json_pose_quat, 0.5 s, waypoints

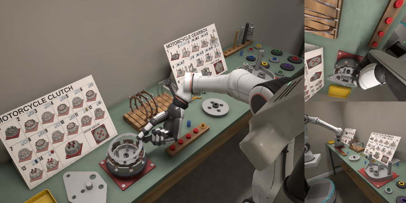R 495 248 970, -13 97 -20, -16 -22 -96, 0, tips 21 59 175, 24 76 177, 9 64 89, -14 61 80, -31 59 73. Base. Camera -196 434 1727, 74 -25 -63, -33 -95 -1
{"arm": {"position": [0.495, 0.248, 0.970], "rotation": [0.623, -0.776, 0.022, 0.101], "gripper": 0.000, "thumb": [0.021, 0.059, 0.175], "index": [0.024, 0.076, 0.177], "middle": [0.009, 0.064, 0.089], "ring": [-0.014, 0.061, 0.080], "little": [-0.031, 0.059, 0.073]}, "base": [0.000, 0.000, 0.000]}

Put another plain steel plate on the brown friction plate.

{"arm": {"position": [0.495, 0.252, 0.953], "rotation": [0.612, -0.786, 0.002, 0.092], "thumb": [0.026, 0.087, 0.163], "index": [0.029, 0.047, 0.164], "ring": [-0.014, 0.062, 0.079], "little": [-0.030, 0.059, 0.073]}}
